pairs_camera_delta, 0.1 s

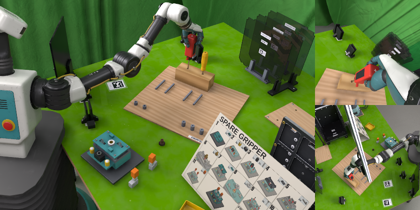R 156 -303 1663, -1 74 68, 75 -44 49, 35, tips 4 28 124, 22 74 125, 5 80 127, -13 69 122, -28 69 109. Base. Camera 1088, 3 -75 -66

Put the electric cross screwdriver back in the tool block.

position x=-1 y=+4 z=+3 rotation rx=+0.1 ry=+0.0 rz=-0.1 grip=-15 thumb thumb_x=+11 thumb_y=+42 thumb_z=-19 index index_x=-2 index_y=-22 index_z=-6 middle middle_x=-1 middle_y=-21 middle_z=-6 ring ring_x=+0 ring_y=-2 ring_z=-1 little little_x=+0 little_y=+0 little_z=+0 | base forward=+0 left=+0 turn_left=+0.0
